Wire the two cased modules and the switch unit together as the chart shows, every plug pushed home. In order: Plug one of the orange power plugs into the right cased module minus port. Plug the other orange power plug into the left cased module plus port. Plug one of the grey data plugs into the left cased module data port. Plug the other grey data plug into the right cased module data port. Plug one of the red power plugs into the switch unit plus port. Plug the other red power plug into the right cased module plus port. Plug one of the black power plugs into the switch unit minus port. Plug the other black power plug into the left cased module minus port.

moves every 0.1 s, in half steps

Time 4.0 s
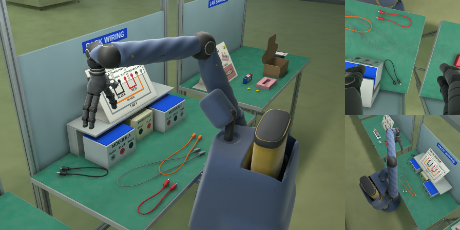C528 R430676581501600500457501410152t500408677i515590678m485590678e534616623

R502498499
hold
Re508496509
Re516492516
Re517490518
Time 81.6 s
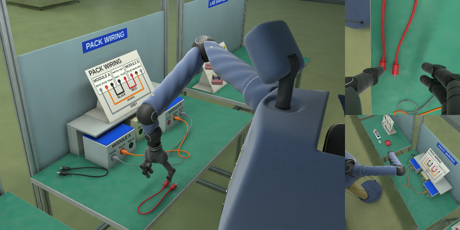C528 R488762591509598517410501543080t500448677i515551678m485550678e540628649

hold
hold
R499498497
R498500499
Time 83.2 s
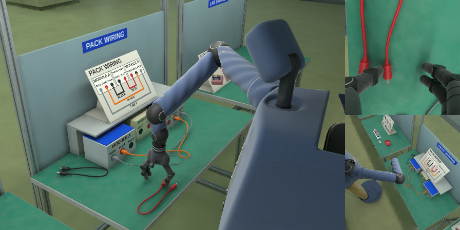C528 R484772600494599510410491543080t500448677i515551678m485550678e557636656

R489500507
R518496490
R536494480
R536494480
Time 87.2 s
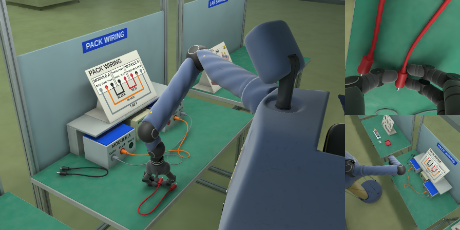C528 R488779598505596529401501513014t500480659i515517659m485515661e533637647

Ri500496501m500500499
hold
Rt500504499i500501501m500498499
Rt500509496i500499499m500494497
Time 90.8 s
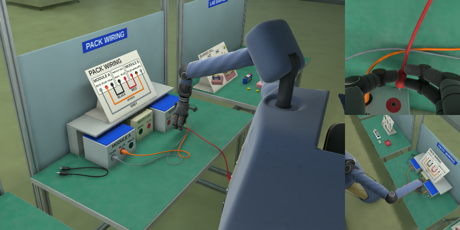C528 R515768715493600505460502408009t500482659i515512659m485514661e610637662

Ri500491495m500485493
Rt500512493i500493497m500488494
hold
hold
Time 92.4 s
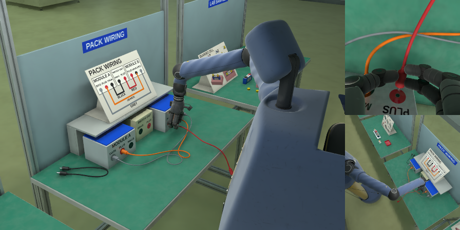C528 R507769721494600505458502409009t500482659i515512659m485514661e599639663

R484496511
R492496505
Rt500514492i500491496m500486493
Rt500516491i500490495m500485492
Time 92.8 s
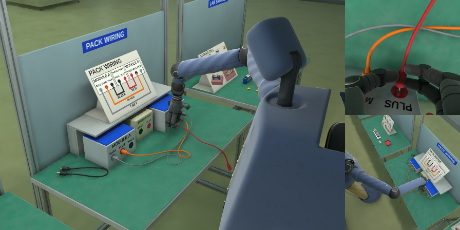C528 R506769722494600506458503409009t500482659i515512659m485514661e596639663

R496498500t500517490i500489494m500483492
hold
R494496501
R488498504
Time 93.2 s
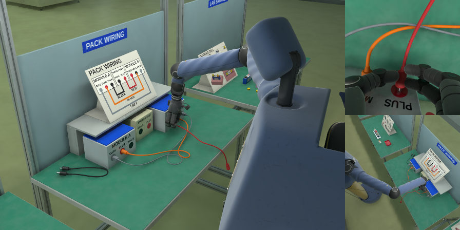C528 R505769723494600506458503409009t500482659i515512660m485514661e596639663

R481498507
R478498510
R479498511
R476498513
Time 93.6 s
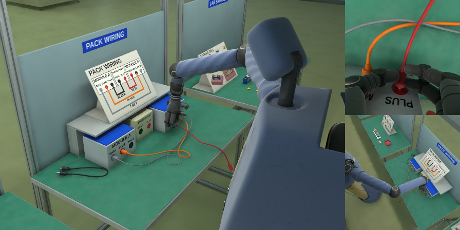C528 R504769723494600506458503409009t500482659i515512660m485515661e593640663

R479498511
R489496503
R499496497
R506496494
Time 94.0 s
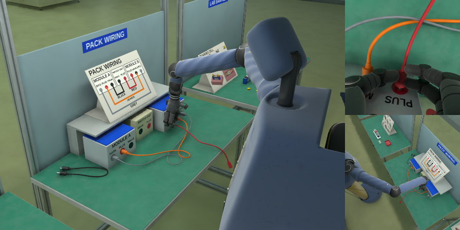C528 R503768724494600506458503409009t500482659i515513660m485515661e593640663

R505496491
hold
hold
hold
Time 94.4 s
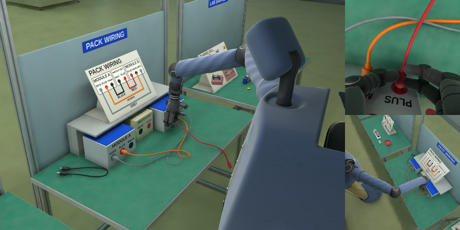C528 R503768723494600506458503409009t500482660i515512659m485514661e594639663

R503498495
R502498497
R492498502
R481498507
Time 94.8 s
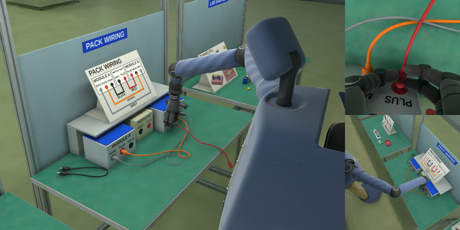C528 R503768724495600505458503409009t500482660i515512660m485514661e593639663

R479498508
hold
R490498505
R496498502
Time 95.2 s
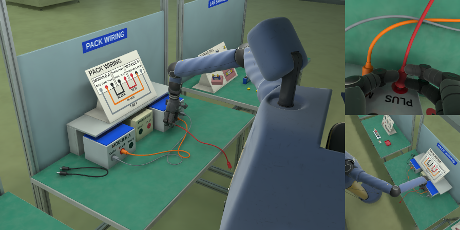C528 R502768724494600505458503409009t500482660i515513660m485514662e591640662

R497496501
hold
hold
hold
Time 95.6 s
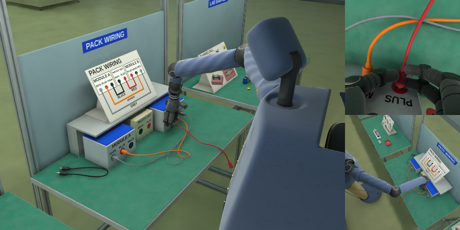C528 R502768724494600506458503409009t500482660i515513660m485514662e592640663

hold
hold
hold
hold
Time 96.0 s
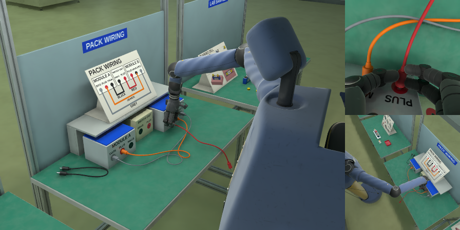C528 R502768724494600506458503409009t500482660i515513660m485514662e592640663

hold
hold
hold
hold
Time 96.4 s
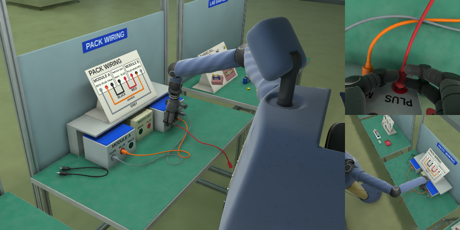C528 R502768724494600506458503409009t500482660i515513660m485514662e592640663

hold
hold
hold
hold
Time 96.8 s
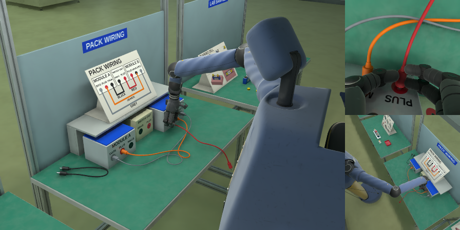C528 R502768724494600506458503409009t500482660i515513660m485514662e592640663

hold
hold
hold
R499496497
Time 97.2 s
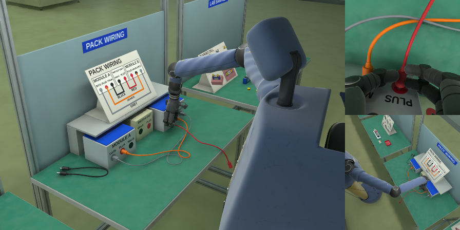C528 R502768724494600506458503409009t500482660i515513660m485514662e592640663

R505496491
R515496488
R527494483
R548486475
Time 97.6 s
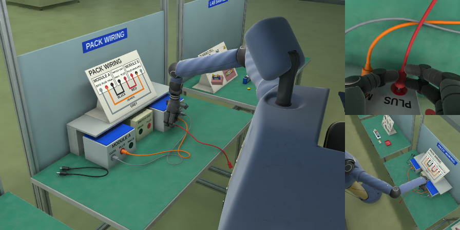C528 R504768723495600506458503409009t500482660i515512660m485514662e595639663

R562474475
R569462498t500516490m500484492
R573456526497500501500t500515491i500491495m500486492e544490497
R577450559t500516490i500489495m500484492e525488497
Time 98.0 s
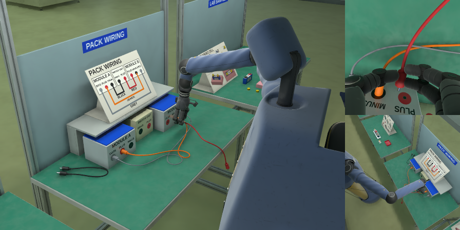C528 R518762723494600506458502409009t500482660i515512660m485514662e611638662

R579446577t500518489i500488494m500483491e520490498
R577438580
R574434578498500499500i500488493
R562422571
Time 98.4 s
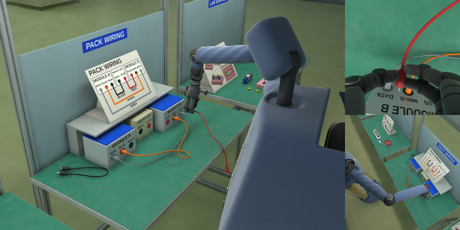C528 R534750739493600504458501409009t500482660i515512660m485514662e616635661

R550412564
R535402557
R521396550501500498500e444464503
R506396539
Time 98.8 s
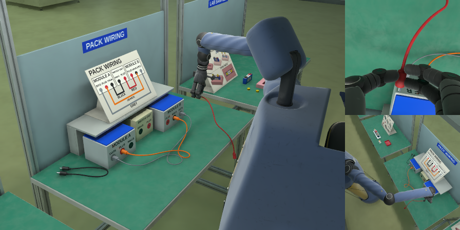C528 R542732752493600503458500409009t500482660i515512660m485514662e613630661

R498398529
R493404519
R486404515e421456499
R484404511e414442494
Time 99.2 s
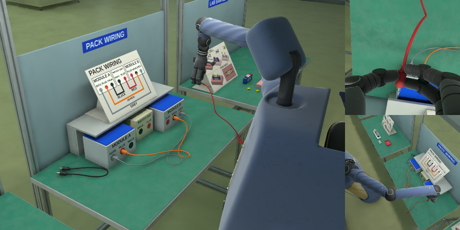C528 R541713758493600503458500409009t500482660i515512660m485514662e605622661

R479400511e406436489
R481408507e407442487
R488424504e410456489
R496454500e430480495
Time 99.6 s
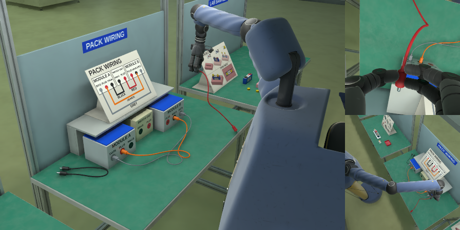C528 R537695761493600504458500409009t500482660i515512660m485514662e593608659

R499482497e454500498
R503498495
hold
hold
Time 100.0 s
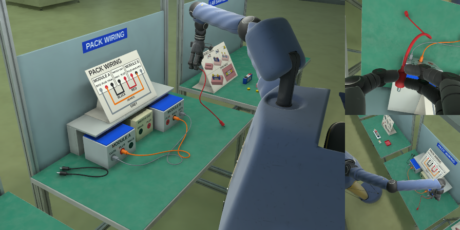C528 R537693762493600504458501409009t500482660i515512660m485514662e591607658

hold
hold
hold
hold
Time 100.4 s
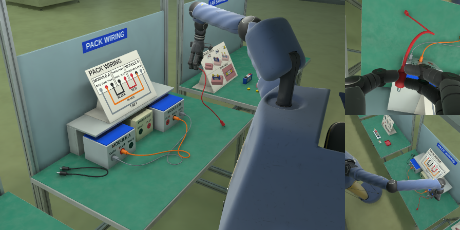C528 R537693761494600504458501409009t500482660i515512660m485514662e591607658

hold
R485506467501500498500
R464514440504500498500
R450516418506498494500
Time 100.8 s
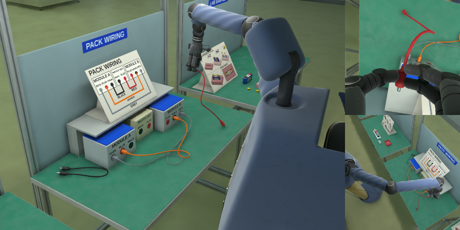C528 R533695756495600505458503409009t500482660i515512660m485514662e598607658

R446516408506498494500
R439520404506498494500e522506502
R437524407505500496500e506504501
R434522408505500496500e493502500
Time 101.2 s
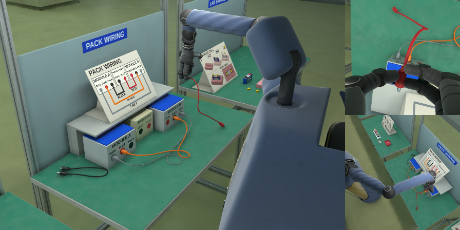C528 R521700738499599511459509409009t500482660i515512660m485514662e606607658

R438520410505498496500e486504501
R437518412506498494500e474498500
R434520413506498494500e462496500
R434524413505498496500e456496499
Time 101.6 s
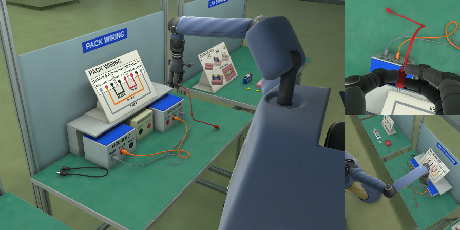C528 R507705720503599516460516410009t500482660i515512660m485514662e602607658

R440528414505500496500e454496498
R444538419508500495500
R452550426510498495500
R468572438511498493500
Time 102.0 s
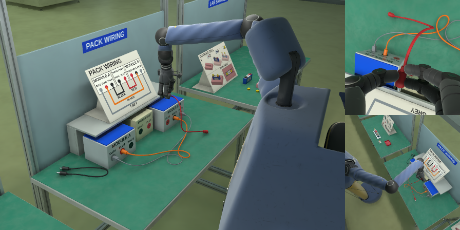C528 R495714704507597523462523411009t500482660i515512660m485514662e593606658

R483588455513500494500t500517490i500489494m500484492e456522503
R493598472512500496500t500518489i500488493m500483491e456528503
R499600486512500496500e457534504
R505598491515500495500e457540504
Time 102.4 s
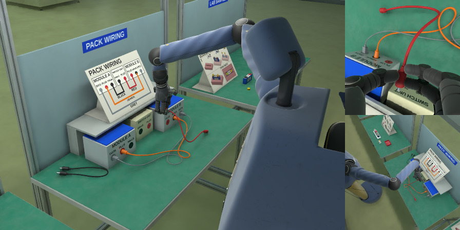C528 R493734698512594531463533413009t500482660i515512660m485514662e583611658

R506594494515500495500e457540502
R503592499512500496500e452542501
R492586505509500496500
R478576512507500500500e452560501
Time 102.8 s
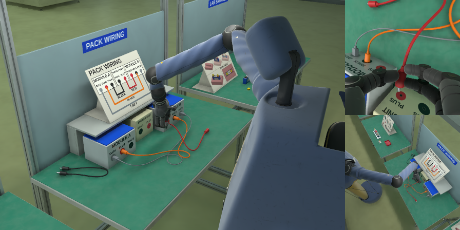C528 R493754699516591539464542417009t500482660i515512660m485514662e573618658

R471570517e466580502
R468556522e475584503
R470544522e480576502
R481524512e486548501
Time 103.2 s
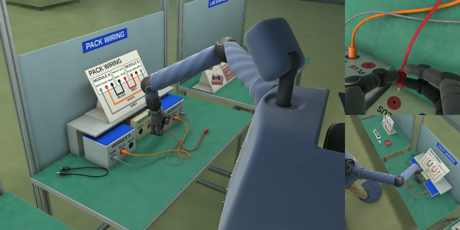C528 R486767704516590540464543417009t500482660i515512660m485514662e566633659

R494506501502498501500e493524500
hold
Rt500515491i500491495m500485493
Rt500514492i500492495m500486493
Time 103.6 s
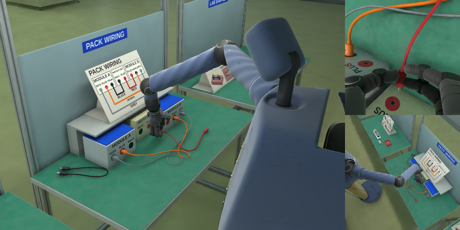C528 R485768704515590541465544417009t500482660i515512660m485514662e566635659

hold
hold
R503496499
hold
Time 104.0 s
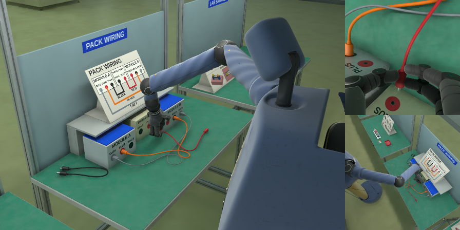C528 R485769704515590541465544417009t500482660i515512660m485514662e567635659

hold
hold
R484492511499506494500
R468492522495510490500
